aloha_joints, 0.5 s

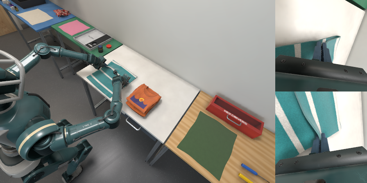R joints 86 28 -92 70 -118 50 -35, 701 -137 822, 65 15 -74, 76 -10 64, 3. L joints 101 15 -121 63 -106 47 144, 711 131 824, 65 5 -76, 76 -16 63, 4. Torso joints 251. Base. Camera 128 -620 1690, 51 33 -80, 63 -77 9
[1.766, 0.266, -2.116, 1.107, -1.846, 0.827, 2.521, 0.03, 1.494, 0.484, -1.601, 1.223, -2.052, 0.872, -0.606, 0.03, 0.251, 0.000, 0.000, 0.000]

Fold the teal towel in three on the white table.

[1.795, 0.305, -2.130, 1.221, -1.892, 0.845, 2.603, 0.00, 1.493, 0.522, -1.607, 1.304, -2.077, 0.893, -0.556, 0.00, 0.251, 0.000, 0.000, 0.000]
